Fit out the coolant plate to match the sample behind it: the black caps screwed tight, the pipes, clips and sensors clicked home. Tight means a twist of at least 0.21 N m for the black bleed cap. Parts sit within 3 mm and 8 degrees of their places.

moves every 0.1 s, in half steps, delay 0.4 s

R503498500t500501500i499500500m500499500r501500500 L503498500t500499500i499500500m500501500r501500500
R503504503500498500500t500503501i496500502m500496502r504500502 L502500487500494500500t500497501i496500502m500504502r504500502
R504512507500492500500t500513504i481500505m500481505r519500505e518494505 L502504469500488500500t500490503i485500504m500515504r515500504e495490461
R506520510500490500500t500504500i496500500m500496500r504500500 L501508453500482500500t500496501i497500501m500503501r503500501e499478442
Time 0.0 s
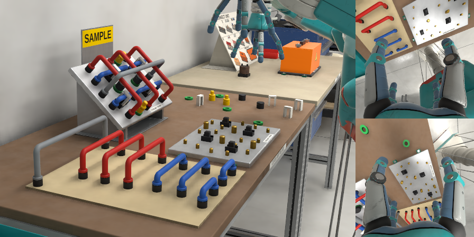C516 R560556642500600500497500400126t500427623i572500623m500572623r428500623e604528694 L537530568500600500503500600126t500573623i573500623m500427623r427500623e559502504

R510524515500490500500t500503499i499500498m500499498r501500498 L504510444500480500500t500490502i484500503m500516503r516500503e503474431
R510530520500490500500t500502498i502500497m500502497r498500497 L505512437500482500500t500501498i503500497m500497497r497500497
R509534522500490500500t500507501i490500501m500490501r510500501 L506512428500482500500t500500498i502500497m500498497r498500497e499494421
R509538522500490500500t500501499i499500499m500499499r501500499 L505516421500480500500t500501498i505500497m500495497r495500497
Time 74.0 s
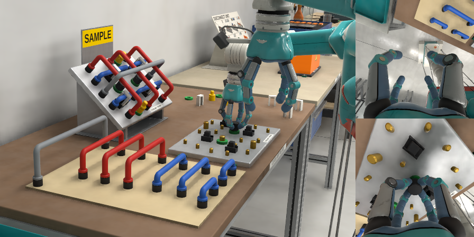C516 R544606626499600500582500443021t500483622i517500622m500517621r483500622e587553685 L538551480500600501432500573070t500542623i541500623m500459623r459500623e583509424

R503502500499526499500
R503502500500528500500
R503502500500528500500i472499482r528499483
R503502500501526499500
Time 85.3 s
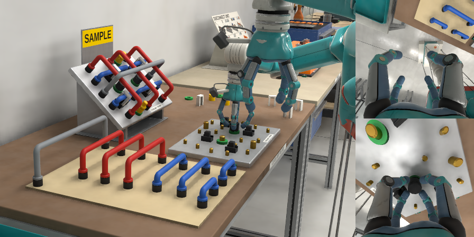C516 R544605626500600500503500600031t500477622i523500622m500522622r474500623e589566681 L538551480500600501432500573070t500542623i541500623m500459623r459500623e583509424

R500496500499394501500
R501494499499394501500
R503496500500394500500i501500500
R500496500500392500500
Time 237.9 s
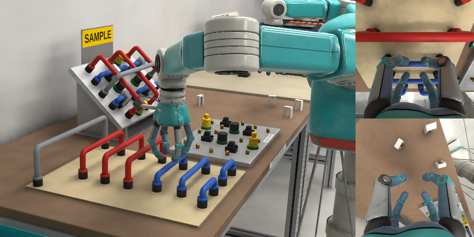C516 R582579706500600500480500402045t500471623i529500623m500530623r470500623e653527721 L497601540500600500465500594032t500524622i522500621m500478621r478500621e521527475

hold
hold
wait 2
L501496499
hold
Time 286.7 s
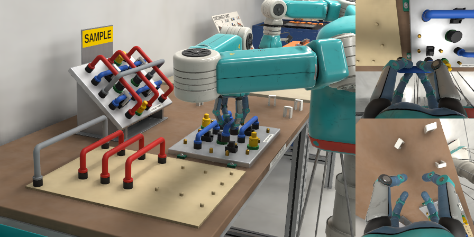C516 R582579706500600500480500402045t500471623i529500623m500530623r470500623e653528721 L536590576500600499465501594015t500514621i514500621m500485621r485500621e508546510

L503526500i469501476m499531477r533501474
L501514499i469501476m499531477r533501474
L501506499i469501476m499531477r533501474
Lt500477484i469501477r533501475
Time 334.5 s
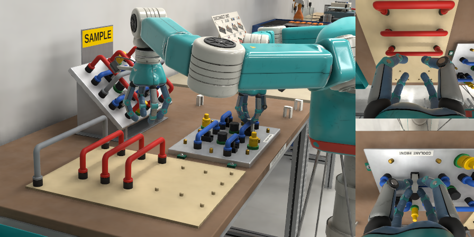C516 R555600621500600500406500465017t500485622i516500623m500516622r485500622e580549689 L482578546500600500465500594041t500527623i528500623m500472623r472500623e515537483

Rm500494498r505500498
Ri494500497m500495498
Rt500504498r504500498
hold
Ri494499498m500495498
Ri494499498
Ri495499498m500496498
Ri494499498r504499499
Ri494499498r504499499
R500498500i494499498r503499499
R500496500i494499498m500496499r504499499
hold
R500494500
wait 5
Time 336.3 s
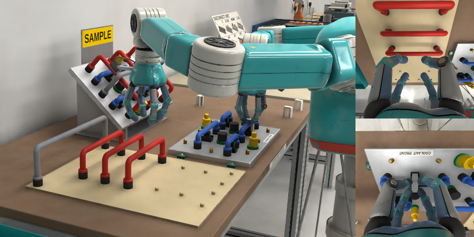C516 R555599621500600500406500465020t500484623i518500624m500517624r483500623e580549689 L482578546500600500465500594041t500527623i528500623m500472623r472500623e515537483

hold
Ri494499498r504499498
R501494501i494499498r504499498
Ri494499498r504499498
Ri494499497r504499498
Ri494499497r503499498
hold
Ri494499497r503499498
Ri494499498r504499499
Ri494499498r504499499
Ri494499498r504499499
Ri494499497r504499498
Rt500503499i495499498m500497499r503499499
Rt500501500i498500500m500499500r501500500
Rt500499500i501500500m500501500r499500500
Rt500498500i502500500m500502500r498500500
Rt500497500i503500500m500504500r496500500
Rt500496500i504500500m500505500r495500500
Rt500494500i507500499m500507499r493500500
Rt500495500i505500499r495500500
Ri503500499m500503500
Rt500498500
hold
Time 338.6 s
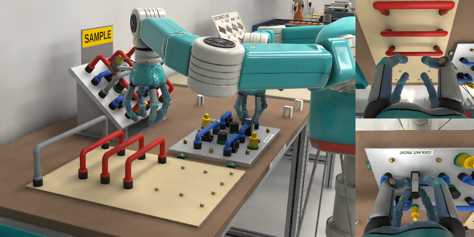C516 R555599622500600500406500465028t500480623i521500624m500521624r480500623e580549689 L482578546500600500465500594041t500527623i528500623m500472623r472500623e515537483

Rm500499500
R501496499
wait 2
R503478500
R507460505
R517464522
R530478543500502500500r499500500
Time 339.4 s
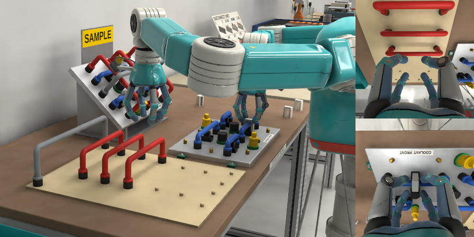C516 R555599622500600500406500465036t500475623i525500623m500525623r476500623e580549689 L482578546500600500465500594041t500527623i528500623m500472623r472500623e515537483

R540488561500506500500
R545496569500508500500t500499500i501500500m500501500
R548500572500510500500r499500500
R551502575500510500500t500498500i502500500m500502500r498500500
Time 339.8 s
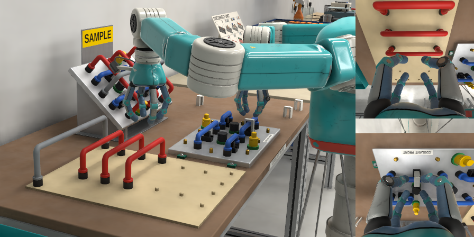C516 R556594623500600500406500465036t500475623i525500623m500525623r476500623e581546691 L482579546500600500465500594041t500527623i528500623m500472623r472500623e515537483

R550502578500510500500
R550500581501510499500t500498500m500502500r498500500
R553500581500510497500i501500500
R555502580499510499500
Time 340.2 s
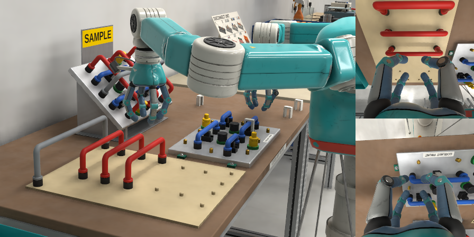C516 R567593640499600500404500471037t500474623i526500623m500525623r475500623e598545708 L482578546500600500465500594041t500527623i528500623m500472623r472500623e515537483

R555502580500510500500
R552500580500510500500
R549500577500510500500
R548502575500510500500
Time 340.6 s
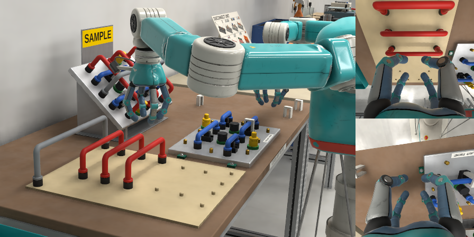C516 R578594657500600500402500478041t500472623i527500623m500527623r473500623e620542719 L482579546500600500465500594041t500527623i528500623m500472623r472500623e515537483

R544502571501508499500
R541502565501508499500
R535514552500508500500
R526530538500508500500
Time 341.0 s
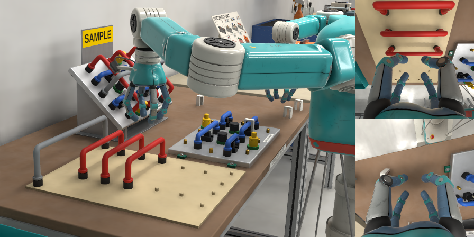C516 R587595672500600499401500485042t500472623i527500623m500528623r472500623e639537723 L482578546500600500465500594041t500527623i528500623m500472623r472500623e515537483

R513536521
R505536506
R501526499
R501514499
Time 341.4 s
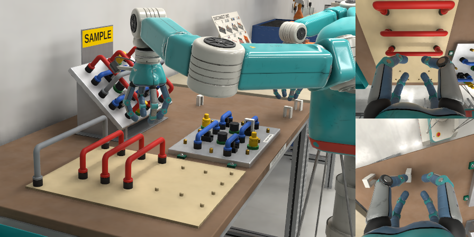C516 R596597685500600500400500491042t500472623i527500623m500528623r472500623e658528721 L482578546500600500465500594041t500527623i528500623m500472623r472500623e515537483

hold
R503500500
hold
hold
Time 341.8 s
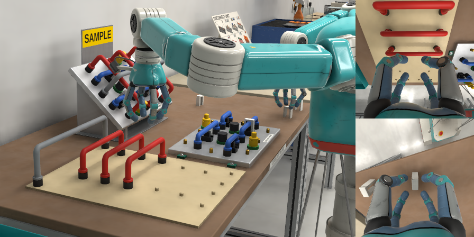C516 R598605688501600500400500493042t500472623i527500623m500528623r472500623e659530721 L482578546500600500465500594041t500527623i528500623m500472623r472500623e515537483

hold
R500498497
R500500497500498500500t500504500i496500500m500495500r504500500
Rt500512500i489500500m500488500r512500500
